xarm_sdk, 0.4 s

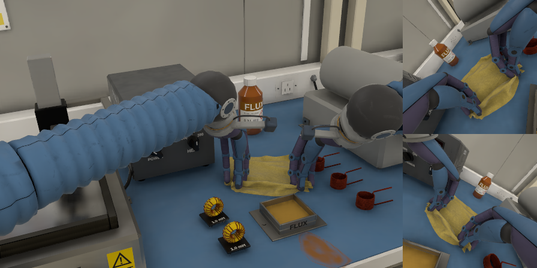R 737 -116 16, 14 24 -96, 97 -22 8, 0, tips 14 34 144, 26 42 142, 5 46 142, -10 41 137. L 798 -10 16, -8 -5 -100, -84 54 5, 0, tips 14 -30 144, 23 -43 142, 7 -43 142, -11 -42 138. Camera 144 291 463, 86 -29 -43, -35 -94 -5
right.set_servo_cartesian([737.0, -116.5, 16.4, 175.1, -15.5, 78.5])
right.set_gripper_position(0)
right.move_thumb(13.6, 33.8, 143.8)
right.move_index(25.7, 41.7, 142.3)
right.move_middle(5.4, 46.1, 141.6)
right.move_ring(-10.0, 41.0, 136.9)
left.set_servo_cartesian([798.5, -10.1, 15.6, 177.3, -4.9, -122.8])
left.set_gripper_position(0)
left.move_thumb(14.2, -30.0, 144.1)
left.move_index(22.6, -42.8, 142.0)
left.move_middle(6.7, -43.2, 142.1)
left.move_ring(-11.0, -41.5, 137.7)

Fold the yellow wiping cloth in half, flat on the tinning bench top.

right.set_servo_cartesian([745.2, -115.5, 50.0, 183.8, -16.6, 78.4])
right.move_thumb(16.5, 58.1, 140.8)
right.move_index(19.5, 30.2, 136.2)
right.move_middle(5.6, 39.4, 138.8)
right.move_ring(-10.1, 41.8, 137.2)
left.set_servo_cartesian([800.1, -4.6, 48.8, 179.4, -5.2, -123.4])
left.move_thumb(16.3, -56.8, 141.1)
left.move_index(19.2, -31.1, 135.9)
left.move_middle(5.8, -36.3, 138.7)
left.move_ring(-11.0, -42.3, 137.7)
